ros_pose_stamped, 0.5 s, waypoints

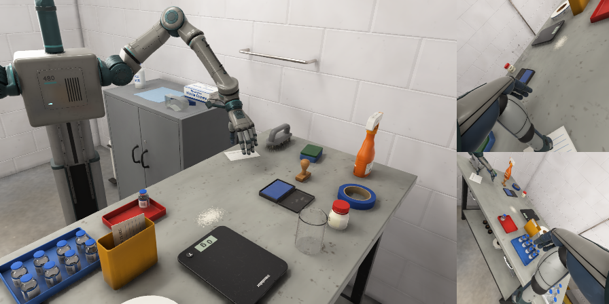R 489 -250 324, 1 0 -100, 71 70 0, 93, tips 15 -10 122, 21 103 119, 4 105 123, -13 105 119, -28 101 98. L 481 522 73, 7 5 -100, -99 10 -6, 93, tips 15 8 122, 21 -102 119, 4 -104 123, -13 -104 119, -28 -101 99. Camera 1396 -60 591, -77 45 -45, 50 87 2
right_pose: {position: {x: 0.4894, y: -0.2500, z: 0.3239}, orientation: {x: 0.385, y: 0.923, z: 0.000, w: 0.003}}
right_gripper: {position: 0.0931}
right_thumb: {thumb_x: 0.0149, thumb_y: -0.0097, thumb_z: 0.1220}
right_index: {index_x: 0.0213, index_y: 0.1034, index_z: 0.1191}
right_middle: {middle_x: 0.0040, middle_y: 0.1049, middle_z: 0.1229}
right_ring: {ring_x: -0.0125, ring_y: 0.1054, ring_z: 0.1195}
right_little: {little_x: -0.0284, little_y: 0.1015, little_z: 0.0984}
left_pose: {position: {x: 0.4809, y: 0.5218, z: 0.0735}, orientation: {x: -0.672, y: 0.740, z: -0.004, w: 0.041}}
left_gripper: {position: 0.0931}
left_thumb: {thumb_x: 0.0145, thumb_y: 0.0083, thumb_z: 0.1219}
left_index: {index_x: 0.0212, index_y: -0.1025, index_z: 0.1194}
left_middle: {middle_x: 0.0038, middle_y: -0.1035, middle_z: 0.1231}
left_ring: {ring_x: -0.0127, ring_y: -0.1039, ring_z: 0.1192}
left_little: {little_x: -0.0283, little_y: -0.1010, little_z: 0.0987}

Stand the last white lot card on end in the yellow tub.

right_pose: {position: {x: 0.4892, y: -0.2499, z: 0.3238}, orientation: {x: 0.385, y: 0.923, z: 0.000, w: 0.002}}
right_thumb: {thumb_x: 0.0148, thumb_y: -0.0097, thumb_z: 0.1220}
left_pose: {position: {x: 0.4240, y: 0.6007, z: 0.0276}, orientation: {x: -0.654, y: 0.754, z: 0.041, w: 0.045}}
left_thumb: {thumb_x: 0.0146, thumb_y: 0.0084, thumb_z: 0.1219}
left_index: {index_x: 0.0212, index_y: -0.1027, index_z: 0.1195}
left_middle: {middle_x: 0.0039, middle_y: -0.1037, middle_z: 0.1230}
left_ring: {ring_x: -0.0126, ring_y: -0.1040, ring_z: 0.1190}
left_little: {little_x: -0.0282, little_y: -0.1012, little_z: 0.0988}
